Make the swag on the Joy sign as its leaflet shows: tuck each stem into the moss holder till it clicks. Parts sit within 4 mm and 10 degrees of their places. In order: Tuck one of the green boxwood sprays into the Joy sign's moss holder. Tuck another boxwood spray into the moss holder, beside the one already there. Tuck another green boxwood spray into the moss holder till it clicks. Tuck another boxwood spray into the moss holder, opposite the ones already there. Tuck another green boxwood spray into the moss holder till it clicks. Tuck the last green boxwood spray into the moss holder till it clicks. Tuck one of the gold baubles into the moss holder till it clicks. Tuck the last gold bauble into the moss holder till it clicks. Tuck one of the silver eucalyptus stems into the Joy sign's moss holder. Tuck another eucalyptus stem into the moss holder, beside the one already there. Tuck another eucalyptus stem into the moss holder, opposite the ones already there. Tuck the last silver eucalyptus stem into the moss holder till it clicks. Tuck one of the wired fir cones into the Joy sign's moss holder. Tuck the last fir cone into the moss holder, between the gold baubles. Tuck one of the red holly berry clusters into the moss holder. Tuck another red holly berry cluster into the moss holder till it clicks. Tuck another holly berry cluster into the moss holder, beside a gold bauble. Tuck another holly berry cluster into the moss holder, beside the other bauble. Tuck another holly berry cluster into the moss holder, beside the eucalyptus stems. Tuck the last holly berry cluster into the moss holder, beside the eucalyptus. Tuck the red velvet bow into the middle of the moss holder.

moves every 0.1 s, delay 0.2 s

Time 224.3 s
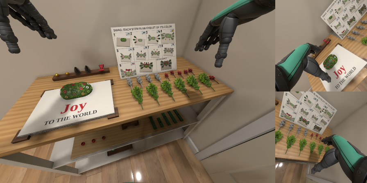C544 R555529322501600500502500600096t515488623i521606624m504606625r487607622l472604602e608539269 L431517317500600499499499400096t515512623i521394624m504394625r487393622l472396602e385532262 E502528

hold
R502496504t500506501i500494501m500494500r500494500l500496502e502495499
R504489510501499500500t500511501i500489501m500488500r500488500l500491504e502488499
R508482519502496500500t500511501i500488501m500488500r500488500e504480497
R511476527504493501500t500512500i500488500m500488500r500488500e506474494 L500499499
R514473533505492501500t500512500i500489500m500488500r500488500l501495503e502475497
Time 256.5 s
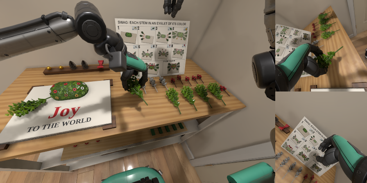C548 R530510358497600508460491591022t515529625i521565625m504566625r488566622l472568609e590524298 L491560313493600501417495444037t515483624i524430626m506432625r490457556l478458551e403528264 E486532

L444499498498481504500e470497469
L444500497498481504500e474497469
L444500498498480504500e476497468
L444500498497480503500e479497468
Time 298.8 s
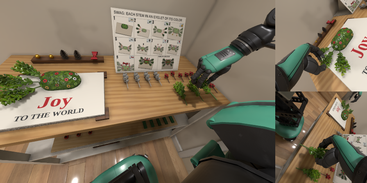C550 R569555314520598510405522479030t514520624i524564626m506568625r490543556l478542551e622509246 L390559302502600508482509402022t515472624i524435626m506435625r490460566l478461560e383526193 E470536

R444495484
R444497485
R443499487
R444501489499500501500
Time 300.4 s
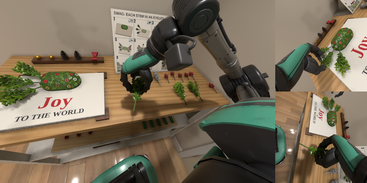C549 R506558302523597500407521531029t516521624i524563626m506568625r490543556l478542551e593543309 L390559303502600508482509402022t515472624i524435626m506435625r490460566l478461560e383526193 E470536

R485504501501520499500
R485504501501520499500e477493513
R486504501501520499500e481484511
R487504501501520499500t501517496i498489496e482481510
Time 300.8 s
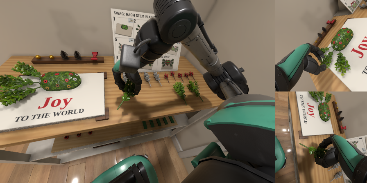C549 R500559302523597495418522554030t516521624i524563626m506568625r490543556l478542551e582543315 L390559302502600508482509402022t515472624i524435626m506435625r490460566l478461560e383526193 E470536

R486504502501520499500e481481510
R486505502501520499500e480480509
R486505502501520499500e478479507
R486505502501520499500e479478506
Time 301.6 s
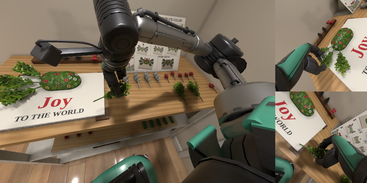C550 R488564303520597483466523591030t514520624i524563626m506567625r490543556l478542551e566526321 L390559302502600508482509402022t515472624i524435626m506435625r490460566l478461560e383526193 E470536

R487505502500519499500e478476499
R487505503500519499500e479477498
R487505503500520499500e478475496
R487505503500520499500e479476495
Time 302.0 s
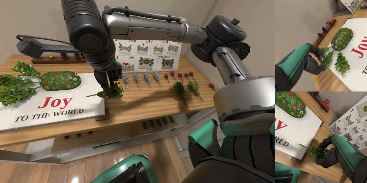C549 R483566304517596479490523597030t514520624i524563626m506568625r490543556l478542551e557516321 L390559302502600508482509402022t515472624i524435626m506435625r490460566l478461560e383526193 E470536

R487505503500520499500e478476494
R487504503500520499500t503518497m500493498e477476491
R487505503500520499500e477487494
R486504503499520499500e479492495
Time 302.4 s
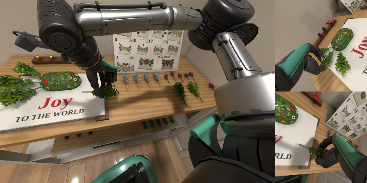C549 R477569305512596474519523595030t514520624i524563626m506568625r490543556l478542551e547506318 L390559302502600508482509402022t515472624i524435626m506435625r490460566l478461560e383526193 E470536

R487506503499520499500e478490493
R487506503500519499500e479494494
R482506505500517500500e478501496
R478510506499515500500
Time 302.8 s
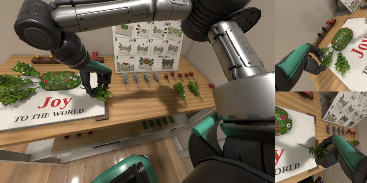C550 R471571306506596471546523586030t515520624i524563626m506568625r490543556l478542551e539503316 L390559302502600508482509402022t515472624i524435626m506435625r490460566l478461560e383526193 E470536

R478509507500510500500
R483509507
R490504505
R496501502
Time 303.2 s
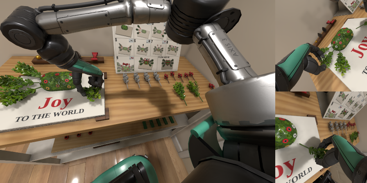C549 R462575309502595470558523578030t515520624i524563626m506568625r490543556l478542551e529506314 L390559303502600508482509402022t515472624i524435626m506435625r490460566l478461560e383526193 E470536

hold
hold
hold
R502501502499499499500
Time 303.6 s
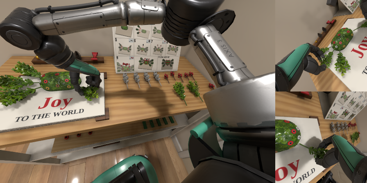C549 R461575309502595470558524578030t515520624i524563626m506568625r490543556l478542551e528507314 L390559303502600508482509402022t515472624i524435626m506435625r490460566l478461560e383526193 E470536

R504501504498499498500
R503501503
Ri497487496
hold
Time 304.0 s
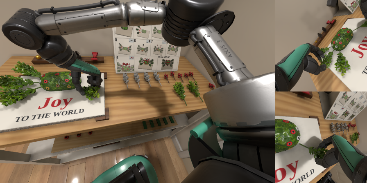C549 R462576310504595468558524578030t515520624i524563626m506568625r490543556l478542551e529507315 L390559303502600508482509402022t515472624i524435626m506435625r490460566l478461560e383526193 E470536

hold
hold
R499500501
R497500501500499500500
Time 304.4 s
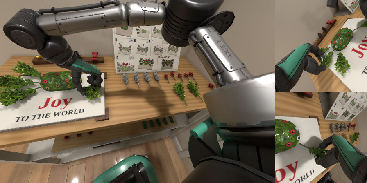C549 R462576310504595468558524578030t515520624i523563626m506567625r490543556l478542551e529507315 L390559303502600508482509402022t515472624i524435626m506435625r490460566l478461560e383526193 E470536

R497500502
R497500502
R497501502
R497501501
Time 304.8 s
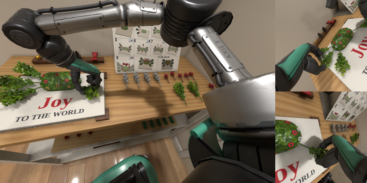C549 R461576311504595468557524579030t515520624i523563626m506567625r490543556l478542551e528508314 L390559303502600508482509402022t515472624i524435626m506435625r490460566l478461560e383526193 E470536

R498500501
hold
hold
hold
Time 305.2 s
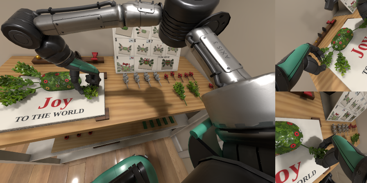C549 R460576312504595468557524579030t515520624i523563626m506567625r490543556l478542551e527508314 L390559303502600508482509402022t515472624i524435626m506435625r490460566l478461560e383526193 E470536

hold
R498500501
R495501503
R494501503
R495501503
R497500502
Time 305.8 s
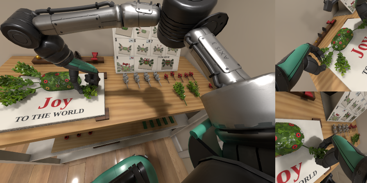C549 R458577312504595468557524579030t515520624i523563626m506567625r490543556l478542551e525509314 L390559303502600508482509402022t515472624i524435626m506435625r490460566l478461560e383526193 E470536

R498500501
R498500501
hold
hold
hold
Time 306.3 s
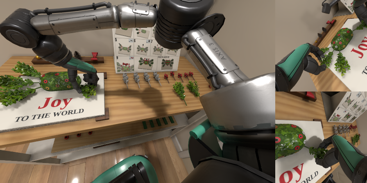C549 R457577313504595468557524579030t514520624i523563626m506567625r490543556l478542551e524509314 L390559303502600508482509402022t515472624i524435626m506435625r490460566l478461560e383526193 E470536

hold
R500500500
Rt503514497i499491497m501495498
R500500500t501505499i500497499m500498499
Rt500499500i500501500m500501500
Rt500499500i500501500
Rt500498500i499502500m500502500
Rt500498500i500502500m500503500
R501499499t500495500i500507500m500507500r500499502l500499501
Rt501491500i500515500m500511500r500497503
Rt501494500i501514500r500498506l501498505
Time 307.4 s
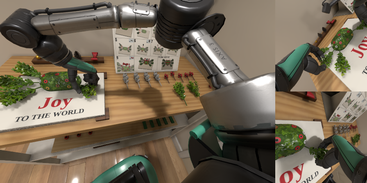C549 R457577313504595468557524579039t514516624i523568626m506572625r490542556l478542551e524509314 L390559303502600508482509402022t515472624i524435626m506435625r490460566l478461560e383526193 E470536

Rt501498500r500499504l501499503
Rt501502500m500502500r500500503l501499506
Rr500501504
Rt500499500i500502499m500503500r500500504l500499504
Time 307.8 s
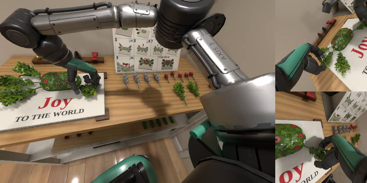C549 R457577313504595468557524579055t515512624i524582626m506581625r490540562l479540556e525509314 L390559303502600508482509402022t515472624i524435626m506435625r490460566l478461560e383526193 E470536

R500499500t500492500i500508499m500508500r500500502l500500502
R500497501m500508500r500500502l500500501
R500494502i500505500
R500490503
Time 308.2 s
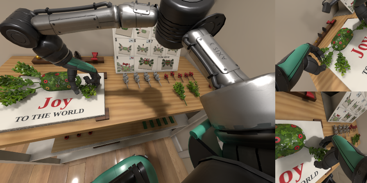C549 R457576313504595468557524579069t515505624i524589625m506589625r490540565l478539559e525509314 L390559303502600508482509402022t515472624i524435626m506435625r490460566l478461560e383526193 E470536

R499485504
R499481506
R499478507e500490497
R500478507e502489496
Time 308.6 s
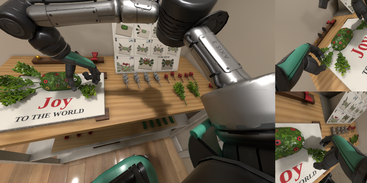C549 R457570315504595468557524579070t515504624i524589625m506590625r490540566l478539559e525507313 L390559303502600508482509402022t515472624i524435626m506435625r490460566l478461560e383526193 E470536

R499480506e501490496
R500485505
hold
R500498500
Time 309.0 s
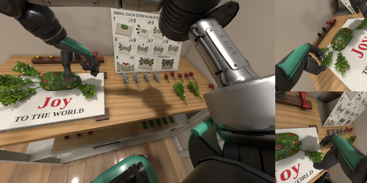C549 R457563318504595468557524579070t515504624i524589625m506590625r490540566l478539559e525503312 L390559303502600509482509402022t515472624i524435626m506435625r490460566l478461560e383526193 E470536

hold
hold
hold
R510499502500499500500t500498500i500502500m500502500e510492500
R520498503500498500500t500492500i500507500m500507500e519487501
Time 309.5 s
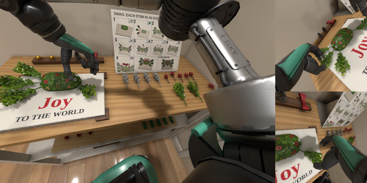C549 R456562318504595468557524579070t515504624i524589625m506590625r490540566l478539559e525503312 L390559303502600508482509402022t515472624i524435626m506435625r490460566l478461560e383526193 E470536

R531498505501493500500t500493500i500507500m500507500e533488505
R537499505502487500500e539492507
R538500504502483500500e542494506
R534501503502482500500
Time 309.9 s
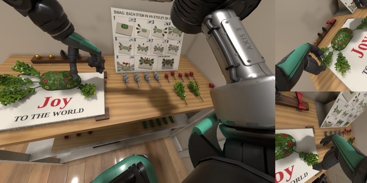C549 R466562319506595470551523583084t515497624i524596625m506596625r490540566l478539559e537498313 L390559302502600508482509402022t515472624i524435626m506435625r490460566l478461560e383526193 E470536

R531500503502481500500
R530501503502480500500
R530501503502480501500
R531501503502481501500
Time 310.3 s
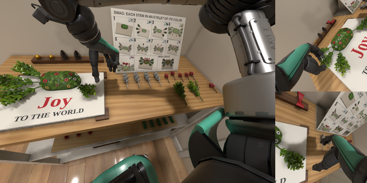C550 R480562321513596475527521594085t515497624i524597625m506597625r490540566l478539559e554498315 L390559302502600508482509402022t515472624i524435626m506435625r490460566l478461560e383526193 E470536

R531501503502481501500
R530500502502481501500
R530501502502481501500
R531501503502481501500
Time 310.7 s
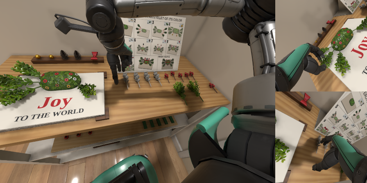C550 R495562323518597483495518598085t515497624i524597625m506597625r490540566l478539559e573502313 L390559302502600508482509402022t515472624i524435626m506435625r490460566l478461560e383526193 E470536

R532501503501481501500
R531501503501481502500
R531501503501480502500
R531501503501480502500
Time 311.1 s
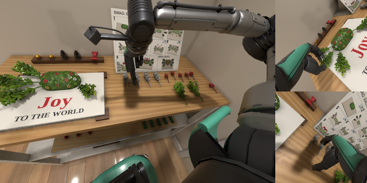C550 R506563325519598490471516594085t515497624i524597625m506597625r490540566l478539559e593511307 L390559302502600508482509402022t515472624i524435626m506435625r490460566l478461560e383526193 E470536

R531501503501481502500
R532501503501481502500
R532501503501480502500
R531501503501480502500
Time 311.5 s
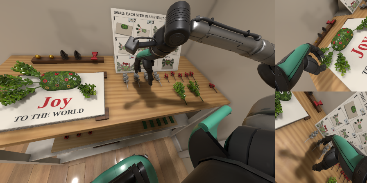C550 R521563327518598497443513581085t515497624i524597625m506597625r490540566l478539559e610526294 L390559302502600508482509402022t515472624i524435626m506435625r490460566l478461560e383526193 E470536

R531501503501481502500
R532501503500481502500e515532465
R532501503500480502500e509530469
R531501504500480502500
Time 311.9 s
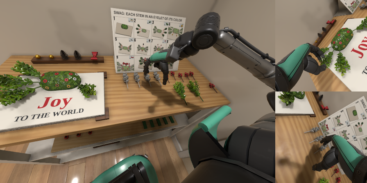C550 R532564328515599502424510564085t515497624i524597625m506597625r490540566l478539559e619540278 L390559302502600508482509402022t515472624i524435626m506435625r490460566l478461560e383526193 E470536

R531500504500481502500
R532502503500481502500
R532501503500480502500
R531501504499480502500e500510492
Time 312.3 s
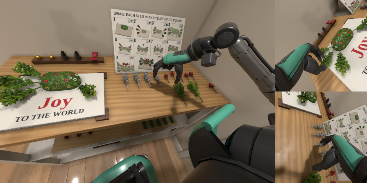C549 R545565330510599505409507541085t515497624i524597625m506597625r490540566l478539559e620549269 L390559303502600508482509402022t515472624i524435626m506435625r490460566l478461560e383526193 E470536

R531501504499481502500e499508496
R532502504499481501500
R532501504499481501500
R531501504499480501500
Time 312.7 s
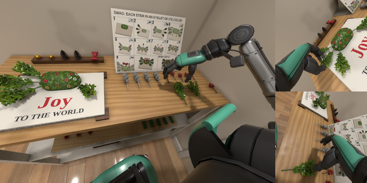C549 R558565331505600507401504513085t515497624i524597625m506597625r490540566l478539559e620552265 L390559302502600508482509402022t515472624i524435626m506435625r490460566l478461560e383526193 E470536

R531501504499480501500e503486504
R532502505499481501500
R535503505498481501500
R539505505498482500500
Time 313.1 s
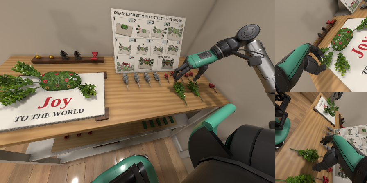C549 R573566334500600506402501481085t515497624i524597625m506597625r490540566l478539559e621548267 L390559302502600508482509402022t515472624i524435626m506435625r490460566l478461560e383526193 E470536

R540507505499486500500e502485504
R537509505500492500500e503484501
R525513503500497499500e502491499
R512515502e501497499
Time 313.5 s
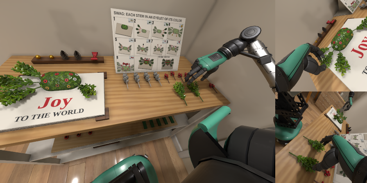C549 R588568336497600504408499462085t515497624i524597625m506597625r490540566l478539559e622543269 L390559303502600508482509402022t515472624i524435626m506435625r490460566l478461560e383526193 E470536

R503510501
hold
hold
hold
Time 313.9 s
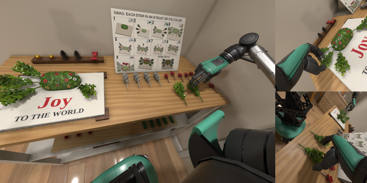C550 R592572336498600503408500461085t515497624i524597625m506597625r490540566l478539559e622542268 L390559302502600508482509402022t515472624i524435626m506435625r490460566l478461560e383526193 E470536

hold
R502508500498503499500
R504517501496506499500
R503521501495507499500
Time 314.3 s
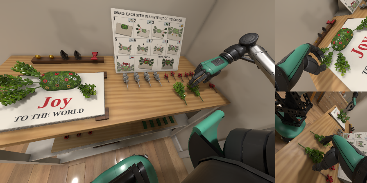C549 R592573336499600503407500463085t515497624i524597625m506597625r490540566l478539559e622542268 L390559302502600508482509402022t515472624i524435626m506435625r490460566l478461560e383526193 E470536

R501520500495507499500
R501516500
R501510499499502499500
R500505500
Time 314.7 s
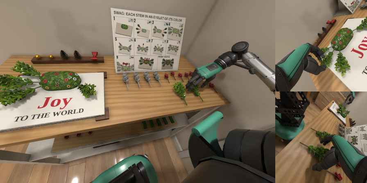C549 R593582336500600496404499471085t515497624i524597625m506597625r490540566l478539559e622541268 L390559302502600508482509402022t515472624i524435626m506435625r490460566l478461560e383526193 E470536

hold
hold
Rt500505500i500494500m500495500
hold
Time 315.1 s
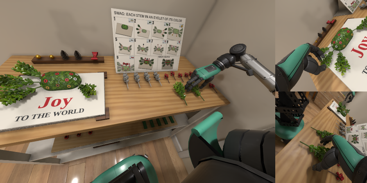C549 R592582337500600497404499471085t515497624i524596625m506597625r490541566l478539559e622541268 L390559302502600508482509402022t515472624i524435626m506435625r490460566l478461560e383526193 E470536

Rt500505500i500494500m500495500
Rt500505500i500494500m500495500
Rt500505500i500494500m500495500
Rt500505500i500494500m500495500
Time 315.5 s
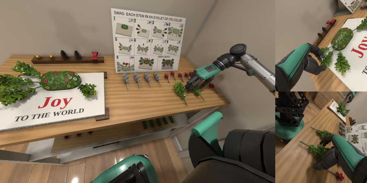C549 R592582337500600497404499471072t515503624i524589625m506591625r490541566l478539559e623541268 L390559302502600508482509402022t515472624i524435626m506435625r490460566l478461560e383526193 E470536

Rt500505500i500494500m500495500
Rt500504500i500494500m500495500
Rt500504500i500495500m500495500
Rt500504500i500495500m500495500
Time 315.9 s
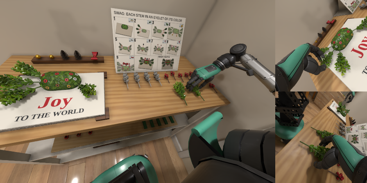C549 R592582337500600497404499471057t515509624i524580625m506583625r490541566l478539559e623541268 L390559302502600508482509402022t515472624i524435626m506435625r490460566l478461560e383526193 E470536

Rt500504500i500495500m500495500
Rt500504500i500495500m500495500
Rt500504500i500495500m500495500
Rt500504500i500496500m500495500
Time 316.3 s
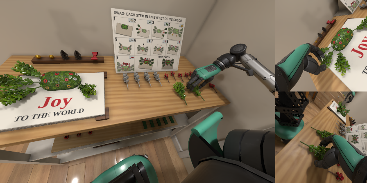C549 R592582337500600497404499471048t515513624i524575625m506578625r490541566l478539559e623541268 L390559302502600508482509402022t515472624i524435626m506435625r490460566l478461560e383526193 E470536

Rt500504500i500501500m500495500
Rt500505500i500501500m501500500
Rt500505500
Rt500505500m500501500
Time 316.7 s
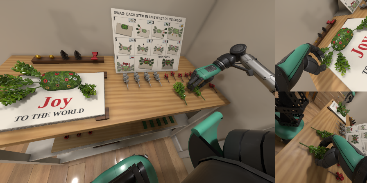C549 R592582337500600497404499471041t515518624i524574625m506574626r490541566l478539559e623541268 L390559302502600508482509402022t515472624i524435626m506435625r490460566l478461560e383526193 E470536

Rt500505500
Rt500501500
R501502499t500505499i500497500m500496499r500500499
R501499499t500511497i499494499m500493498r500500497l500500498
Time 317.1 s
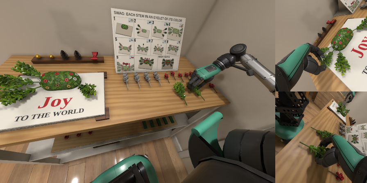C549 R592582337500600497404499471038t515522625i524574625m506576626r490541566l478539559e623541268 L390559302502600508482509402022t515472624i524435626m506435625r490460566l478461560e383526193 E470536

R501494499t501517496i499492499m500491498l501500497
R501487499t500513497i499494499m500493498r500500497
R500481500t500511498r500500497l501501498
R500479500t500510498r500500497l501500498
